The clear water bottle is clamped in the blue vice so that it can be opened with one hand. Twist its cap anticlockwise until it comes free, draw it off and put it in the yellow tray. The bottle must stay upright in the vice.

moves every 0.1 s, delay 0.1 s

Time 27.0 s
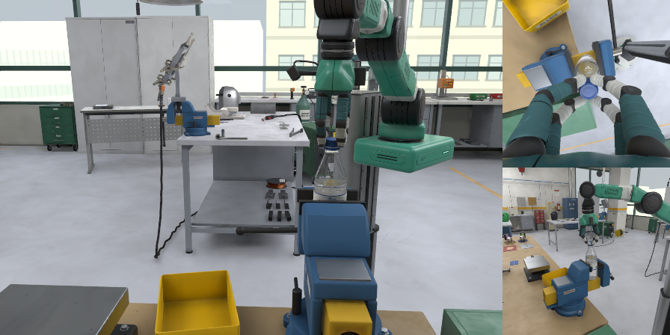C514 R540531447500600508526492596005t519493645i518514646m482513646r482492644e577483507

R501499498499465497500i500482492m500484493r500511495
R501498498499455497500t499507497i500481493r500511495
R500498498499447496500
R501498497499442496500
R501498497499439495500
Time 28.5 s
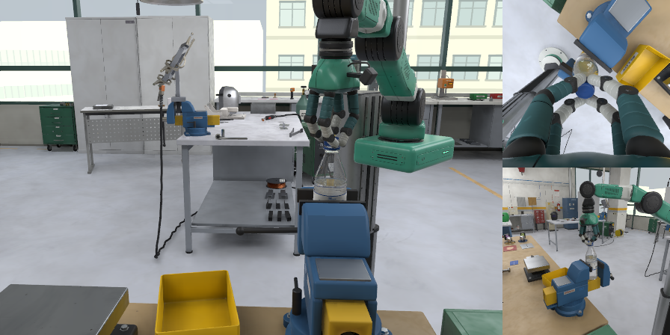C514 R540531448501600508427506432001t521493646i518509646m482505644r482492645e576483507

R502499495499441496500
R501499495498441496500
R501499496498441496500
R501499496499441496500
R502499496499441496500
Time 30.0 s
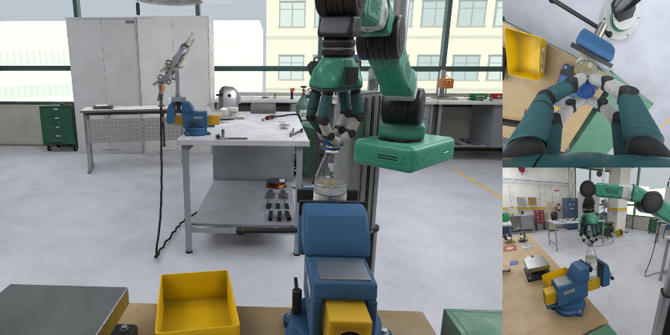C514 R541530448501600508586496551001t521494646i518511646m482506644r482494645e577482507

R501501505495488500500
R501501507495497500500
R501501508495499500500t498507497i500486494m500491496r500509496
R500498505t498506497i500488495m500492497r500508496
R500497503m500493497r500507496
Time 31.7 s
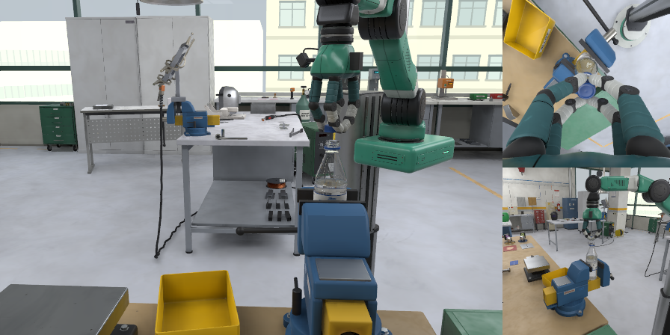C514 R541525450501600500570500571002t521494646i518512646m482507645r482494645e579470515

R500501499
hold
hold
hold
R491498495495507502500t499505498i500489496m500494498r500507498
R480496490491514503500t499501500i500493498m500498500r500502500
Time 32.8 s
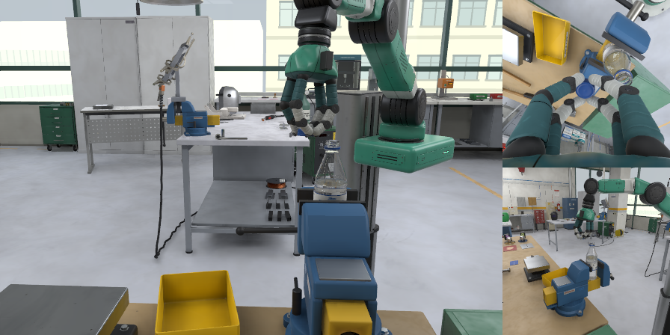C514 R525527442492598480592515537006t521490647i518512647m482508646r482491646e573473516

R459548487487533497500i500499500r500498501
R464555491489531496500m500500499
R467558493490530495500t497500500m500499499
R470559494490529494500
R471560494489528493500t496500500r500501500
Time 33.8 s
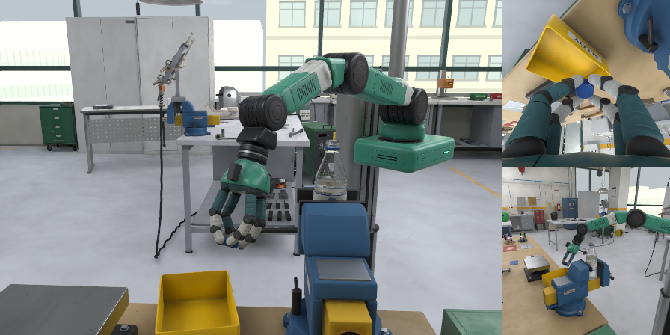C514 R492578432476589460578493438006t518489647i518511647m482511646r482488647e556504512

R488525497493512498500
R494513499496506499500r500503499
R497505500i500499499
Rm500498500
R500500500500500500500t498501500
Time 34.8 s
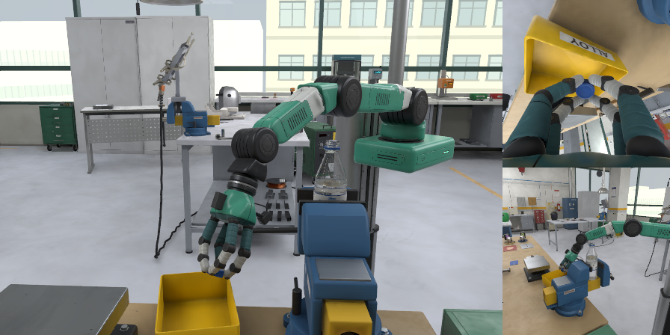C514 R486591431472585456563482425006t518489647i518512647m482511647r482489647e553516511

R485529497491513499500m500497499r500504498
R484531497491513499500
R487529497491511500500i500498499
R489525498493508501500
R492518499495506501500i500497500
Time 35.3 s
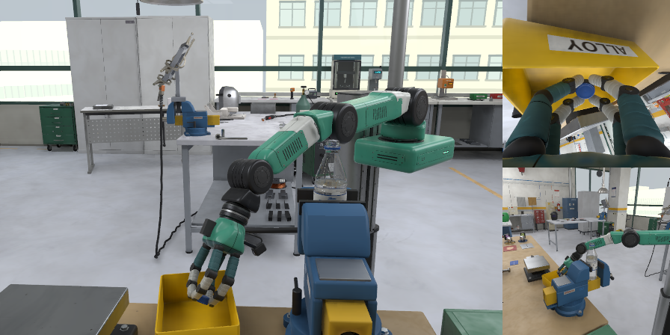C514 R479605429464579451546469417006t518489647i518511646m482511647r482489646e551534512

R495513500497504501500r500503499
R497508499498502501500
Ri500497499m500497499
hold
Rt497501499
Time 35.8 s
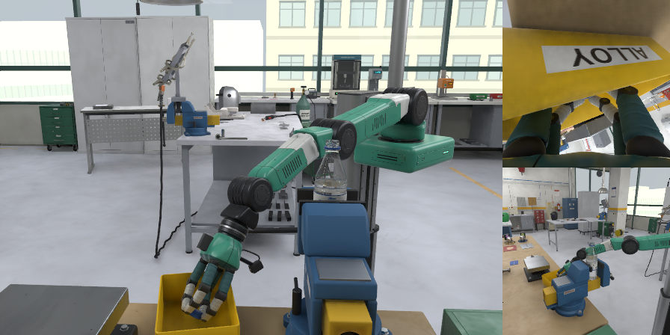C514 R476610428460576449541465416006t518489647i518511647m482511647r482489646e552543513

hold
Rm500506500r500494500
Rm500505499r500495499
Rm500505499r500495499
Rm500506499r500495499
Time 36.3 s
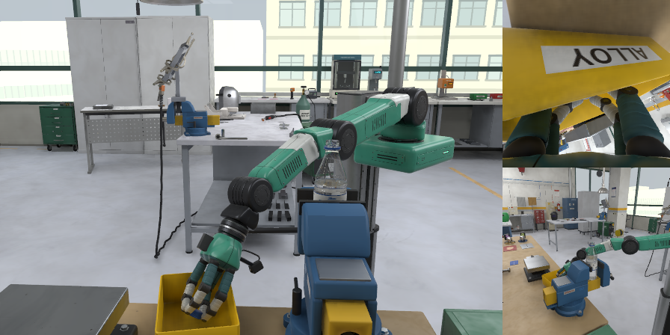C514 R476610428460576449541466416003t518490646i518510647m482514647r482485646e552542513

Rm500508500r500495498
Rm500509501r500495498
Rm500510501r500494498
hold
hold
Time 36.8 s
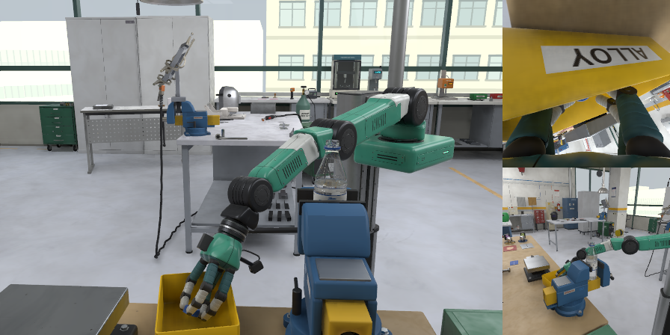C514 R476610428460576449541466416001t516492645i518509646m482524647r482473645e552542513

Rm500506501r500495502
Rm500505500r500497502
hold
Rr500500502
Rr500502501
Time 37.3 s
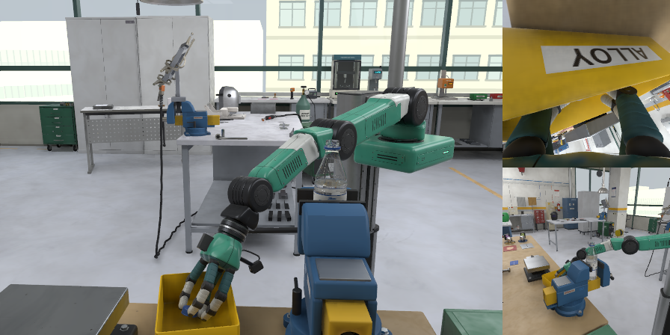C514 R476610428460576449541466416002t516491646i518509646m482532647r482466647e552542513

Rr500503501
Rr500505499
Rr500505498
Rr500502498
Rr500500498
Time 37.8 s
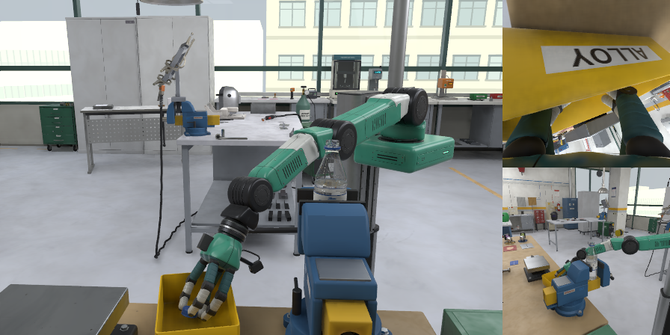C514 R476610428460576449541466416002t516491646i518509646m482533647r482469647e552542513

Rr500488501
Rr500487501
Rr500487501
Rr500489500
Rr500495500
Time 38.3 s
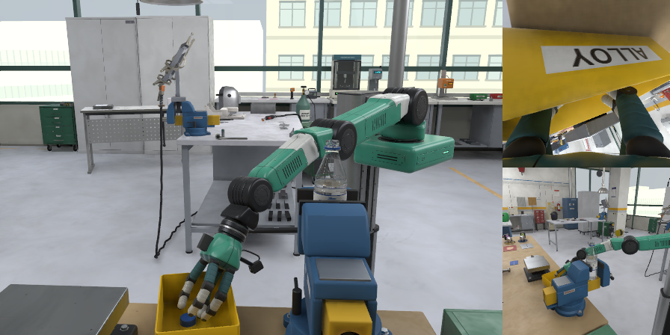C514 R476610428460576449541466416002t516490646i518509646m482533647r482458647e552542513

Rr500499499
hold
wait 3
R503492501501498499500t503481501i500520501m500496500r500517501
R506483501503495499500
R511470502507491500500i500518500r500515500
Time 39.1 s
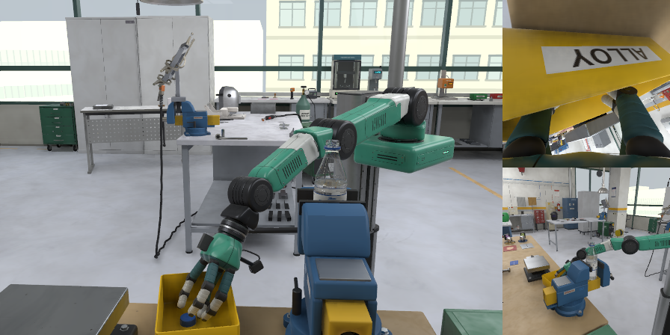C514 R476610429461577449542466416008t516487646i518511646m482532647r482456647e552541513

R516465503510487500500
R521457504513483501500
R524455506514480502500
R526451506514477503500
R525453506513477504500
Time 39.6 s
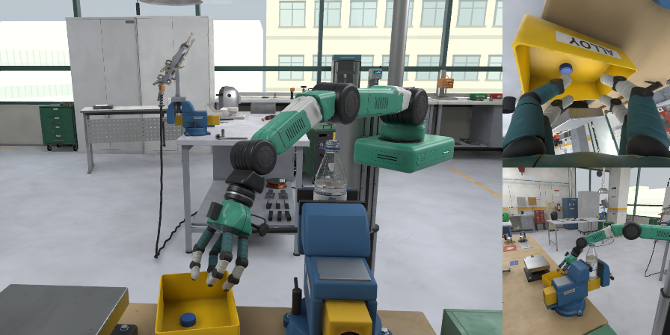C514 R485592430470584455561480423041t519471647i518529647m482529647r482471647e553517511

R521459504511480504500
R516468503509484504500
R509482502505491502500
R503493501502496501500
hold
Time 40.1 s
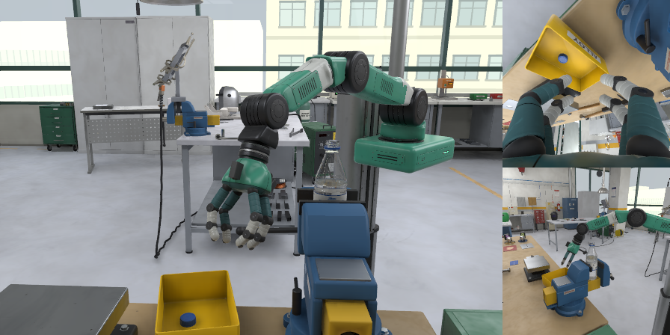C514 R494575433477589461582496443042t519471647i518529647m482529647r482471647e557501512

hold
R500500500
hold
hold
hold
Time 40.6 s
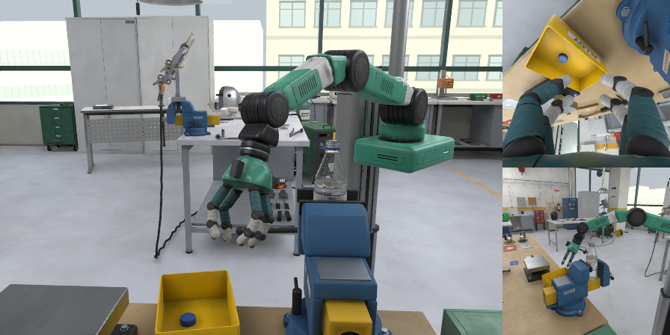C514 R494574433477589461583496444042t519471647i518529647m482529647r482471647e557500512

hold
hold
hold
hold
hold
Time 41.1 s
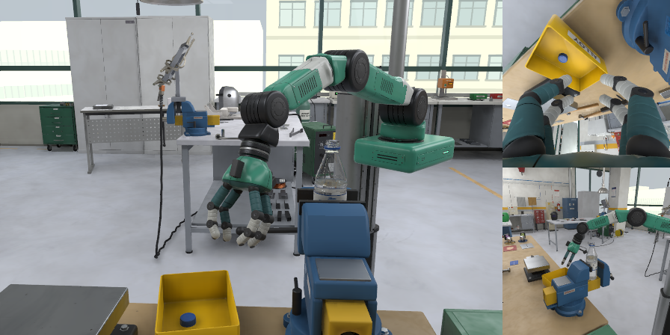C514 R494574433477589461583496444042t519471647i518529647m482529647r482471647e557500512

done
